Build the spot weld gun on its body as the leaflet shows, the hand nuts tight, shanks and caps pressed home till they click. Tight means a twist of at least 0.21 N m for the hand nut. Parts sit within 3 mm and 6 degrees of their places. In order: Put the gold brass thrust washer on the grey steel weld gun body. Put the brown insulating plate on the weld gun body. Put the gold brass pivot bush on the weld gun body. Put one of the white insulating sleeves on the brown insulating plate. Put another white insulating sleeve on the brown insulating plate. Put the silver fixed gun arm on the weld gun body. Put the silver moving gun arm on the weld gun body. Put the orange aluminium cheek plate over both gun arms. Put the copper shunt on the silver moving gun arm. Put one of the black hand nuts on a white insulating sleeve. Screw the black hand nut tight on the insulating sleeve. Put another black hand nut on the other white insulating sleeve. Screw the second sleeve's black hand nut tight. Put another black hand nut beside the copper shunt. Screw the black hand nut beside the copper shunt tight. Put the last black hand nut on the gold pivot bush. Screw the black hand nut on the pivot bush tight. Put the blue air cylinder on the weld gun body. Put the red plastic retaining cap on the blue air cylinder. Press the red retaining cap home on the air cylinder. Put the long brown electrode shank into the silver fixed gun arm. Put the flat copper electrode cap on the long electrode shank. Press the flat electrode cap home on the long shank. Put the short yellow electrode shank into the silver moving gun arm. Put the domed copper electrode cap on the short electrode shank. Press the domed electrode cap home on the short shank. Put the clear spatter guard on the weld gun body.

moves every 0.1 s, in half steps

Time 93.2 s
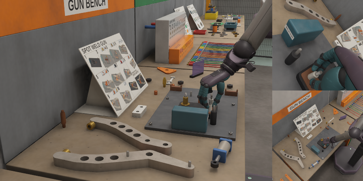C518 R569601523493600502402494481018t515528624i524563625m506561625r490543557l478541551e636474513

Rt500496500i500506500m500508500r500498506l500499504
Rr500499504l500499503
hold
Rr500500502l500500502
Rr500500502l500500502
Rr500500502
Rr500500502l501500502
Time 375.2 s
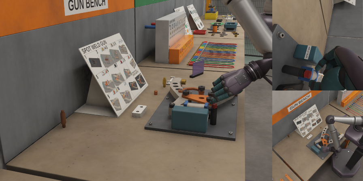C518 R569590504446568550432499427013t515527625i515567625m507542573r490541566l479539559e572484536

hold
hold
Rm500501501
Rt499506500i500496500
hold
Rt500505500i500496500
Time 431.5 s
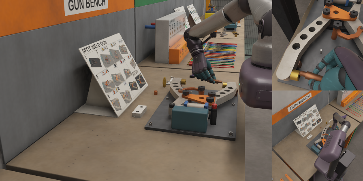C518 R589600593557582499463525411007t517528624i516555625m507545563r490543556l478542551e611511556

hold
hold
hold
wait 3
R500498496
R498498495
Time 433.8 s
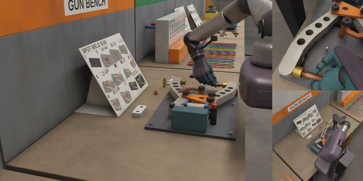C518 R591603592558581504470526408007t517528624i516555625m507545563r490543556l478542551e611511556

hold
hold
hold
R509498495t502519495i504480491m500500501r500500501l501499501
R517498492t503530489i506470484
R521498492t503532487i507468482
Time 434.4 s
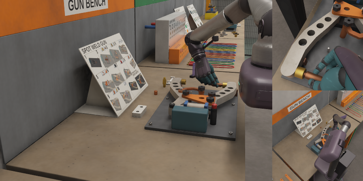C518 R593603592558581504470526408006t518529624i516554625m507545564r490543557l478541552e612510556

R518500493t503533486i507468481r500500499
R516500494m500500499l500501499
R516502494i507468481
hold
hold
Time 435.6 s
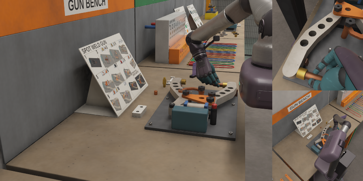C518 R593603592558581504470526408005t518529624i516554625m507545563r490543556l478542551e613510556

hold
hold
R498498499t501517495i503482492
R501500498t499500500i500499500e506506501
Rt500498500i499502500
Rt499496500i497504500
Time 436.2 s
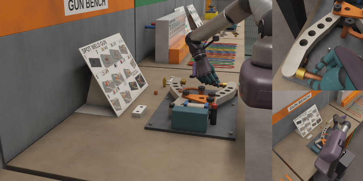C518 R593603592558581504470526408007t519528625i519555626m507545563r490543556l478542551e613510556

Rt498491499i498513499m500499503r500499502l500499501
R501498498t497491500i498516499m500499505r500500504l501497503
R501492498t497497500i498511500m500499504r500499504l500499504
R501486498t498503500i499504500m500499507r500497504l500499503
R502474496m499500506r500498504l500501504
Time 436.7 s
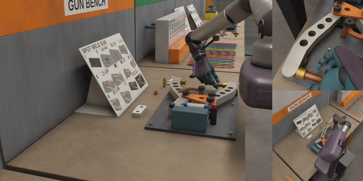C518 R593602592558581504470526408022t516520624i515571625m507543568r490541561l478540555e613510556

R502466496t499503500i500499500m499500506r500498504l501499504
R502470496m500500502r500500502l501499504
Rm500500502r500500502
hold
R501496498r500500502
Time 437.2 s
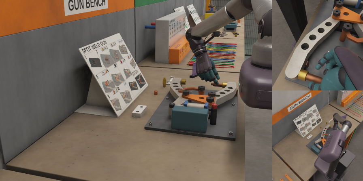C518 R593598592558581504470526408018t515523624i515570625m506543574r490540565l479539559e614507555

hold
hold
R501484498
R501472498
R501472498
hold
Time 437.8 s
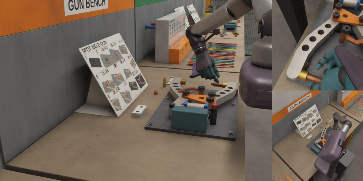C518 R593595592558581504470526408018t515523624i515570625m506543574r490540566l479539559e614505555

hold
hold
hold
hold
B499494500
B498484500
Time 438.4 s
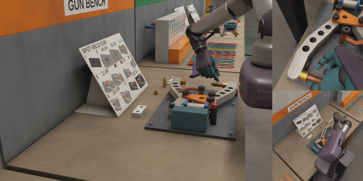C518 R593594592558581504470526408018t515523624i515570625m506543574r490540566l479539559e615504555

B496472500
B495461500
B494452499
B493446499
B492442500
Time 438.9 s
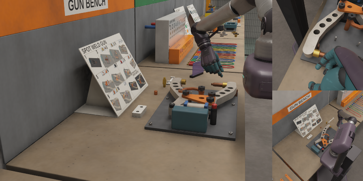C518 R604594612558581504470526408018t515523624i515570625m506543574r490540566l479539559e625504575

B492440500
B492441499
B492445499
B493450500
B494457500
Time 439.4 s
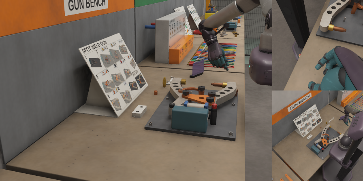C518 R619594641558581504470526408018t515523624i515570625m506543574r490540566l479539559e639504603

B495466500
B497477500
B499488500
hold
hold
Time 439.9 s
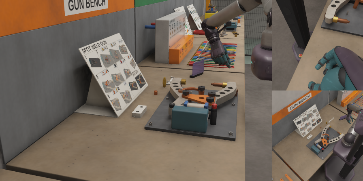C518 R623594650558581504470526408018t515523624i515570625m506543574r490540566l479539559e645504613

hold
hold
hold
hold
hold
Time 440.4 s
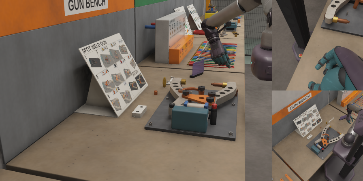C518 R623594650558581504470526408018t515523624i515570625m506543574r490540566l479539559e644504613

R492478492502502501500t500499500i500501500
R482462486505504504500
R459458473513512510500
R441468461520518515500
R423480451527524518500
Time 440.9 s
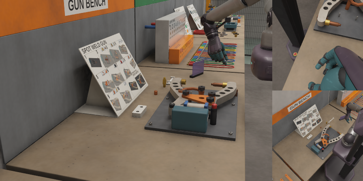C518 R616589646554584506462531412020t515522624i515571625m506543574r490540566l479539559e646498611

R415490445530530522500e531448474
R409494443531532524500e529450474
R408498442533532525500e525452474
R406498441533532525500e518452473
R406498441533532525500e509452474
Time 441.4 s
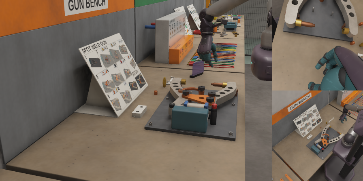C518 R600588637544589514442540429020t515522624i515571625m506543574r490540566l479539559e651487606

R406498441533532525500e501450474
R406498441533532525500
R406500441534532526500
R404500440534532526500
R406502441534532526500
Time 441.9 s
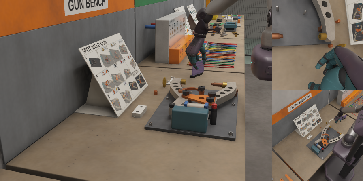C518 R578588625533590528420542457020t515522624i515571625m506543574r490540566l479539559e647476601

R407500439533530525500
R417500446529526524500
R427500452524522519500e378432440
R435500458522520519500e361436423
R446502463518518514500e351444408
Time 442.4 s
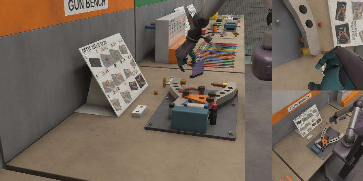C518 R564589617527588539410538478020t515522624i515571625m506543574r490540566l479539559e624462590

R457498468514514513500e350450394
R466498472510512511500e353466387
R470494478511510509500e357478378
R471492483511510509500e368492378
R470492484511510509500
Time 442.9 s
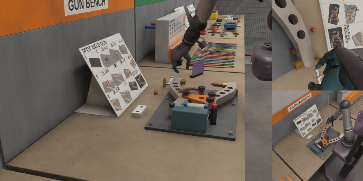C518 R555590611524587544406532489020t515522624i515571625m506543574r490540566l479539559e595455568

R462494481513512510500
R452496475519516513500e393526376
R440498467524520515500e391538360
R426498459528524517500e392552339
R418498453531528520500e394574309
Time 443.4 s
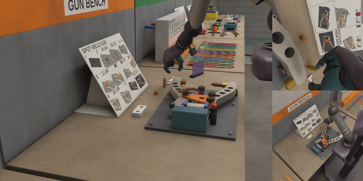C518 R546589606522583551403524503020t515522624i515571625m506543574r490540566l479539559e574460544

R412500448534530522500e404600283
R406502445536530522500
R408514446534528522500
R415534449532526523500
R435552460523520517500
